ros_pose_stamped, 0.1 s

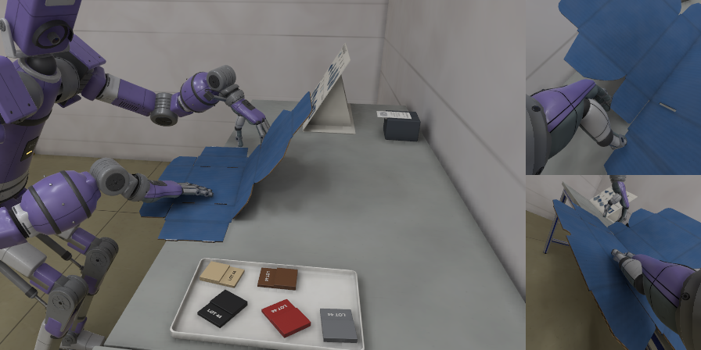R 495 -123 742, 19 19 -96, 65 71 26, 30, tips 56 104 74, 27 144 96, 4 154 101, -18 145 97. L 638 207 824, 3 -1 -100, -95 31 -3, 61, tips 15 -9 124, 21 -85 125, 4 -85 125, -13 -85 122. Base. Camera 849 -1053 1300, -13 90 -41, 99 14 1
right_pose: {position: {x: 0.4954, y: -0.1227, z: 0.7420}, orientation: {x: 0.362, y: 0.923, z: 0.122, w: 0.054}}
right_gripper: {position: 0.0299}
right_thumb: {thumb_x: 0.0558, thumb_y: 0.1040, thumb_z: 0.0743}
right_index: {index_x: 0.0268, index_y: 0.1437, index_z: 0.0963}
right_middle: {middle_x: 0.0042, middle_y: 0.1540, middle_z: 0.1013}
right_ring: {ring_x: -0.0177, ring_y: 0.1455, ring_z: 0.0966}
left_pose: {position: {x: 0.6377, y: 0.2065, z: 0.8244}, orientation: {x: -0.588, y: 0.809, z: -0.012, w: 0.008}}
left_gripper: {position: 0.0607}
left_thumb: {thumb_x: 0.0152, thumb_y: -0.0091, thumb_z: 0.1244}
left_index: {index_x: 0.0208, index_y: -0.0846, index_z: 0.1253}
left_middle: {middle_x: 0.0043, middle_y: -0.0850, middle_z: 0.1254}
left_ring: {ring_x: -0.0127, ring_y: -0.0850, ring_z: 0.1217}
base: {forward: 0.0000, left: 0.0000, turn_left: 0.000}

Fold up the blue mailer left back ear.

right_pose: {position: {x: 0.4938, y: -0.1259, z: 0.7324}, orientation: {x: 0.368, y: 0.924, z: 0.098, w: 0.038}}
right_gripper: {position: 0.0146}
right_thumb: {thumb_x: 0.0556, thumb_y: 0.1041, thumb_z: 0.0742}
right_index: {index_x: 0.0259, index_y: 0.1425, index_z: 0.0984}
right_middle: {middle_x: 0.0023, middle_y: 0.1364, middle_z: 0.1174}
right_ring: {ring_x: -0.0183, ring_y: 0.1457, ring_z: 0.0966}
left_pose: {position: {x: 0.6126, y: 0.1912, z: 0.8376}, orientation: {x: -0.590, y: 0.804, z: 0.061, w: -0.049}}
left_gripper: {position: 0.0609}
left_thumb: {thumb_x: 0.0152, thumb_y: -0.0098, thumb_z: 0.1244}
left_index: {index_x: 0.0207, index_y: -0.0848, index_z: 0.1253}
left_middle: {middle_x: 0.0043, middle_y: -0.0849, middle_z: 0.1254}
left_ring: {ring_x: -0.0127, ring_y: -0.0849, ring_z: 0.1217}
